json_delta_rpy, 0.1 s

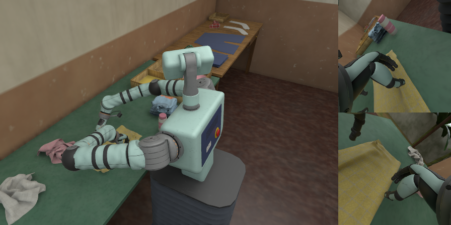R 564 -7 52, -1 0 -100, 3 100 0, 35, tips 12 15 105, 18 63 105, 4 63 106. L 413 -1 50, 0 0 -100, -1 100 0, 35, tips 13 -15 105, 18 -63 105, 4 -63 105. Base. Camera -245 737 1016, 37 -71 -60, -88 -47 2

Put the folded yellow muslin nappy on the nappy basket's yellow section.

{"right": {"position": {"x": 0.0, "y": 0.2, "z": -5.8}, "rotation": {"roll": 0.4, "pitch": -0.1, "yaw": 0.3}}, "left": {"position": {"x": 0.2, "y": -1.4, "z": -6.2}, "rotation": {"roll": 0.0, "pitch": 0.1, "yaw": -0.5}}}
